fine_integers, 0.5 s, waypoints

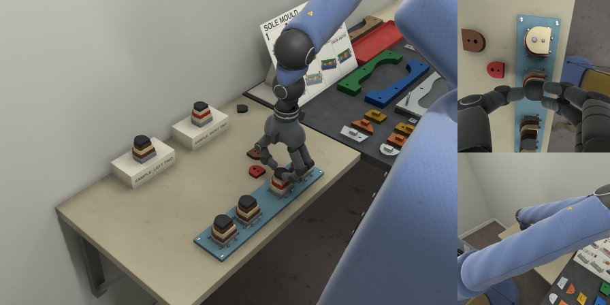R 503 -152 75, -1 0 -100, -100 -8 1, 28, tips 0 -26 159, 15 25 160, -15 24 160. Base. Camera -119 675 967, 55 -55 -63, -71 -71 1
50329,-15247,7532,22979,-21293,-127,2840,0,-2636,15854,1517,2471,16001,-1517,2438,16040,0,0,0

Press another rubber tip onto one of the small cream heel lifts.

50345,-15107,6702,22985,-21288,-123,1378,0,-1886,15522,1517,1853,15768,-1517,1813,15801,-2,0,1
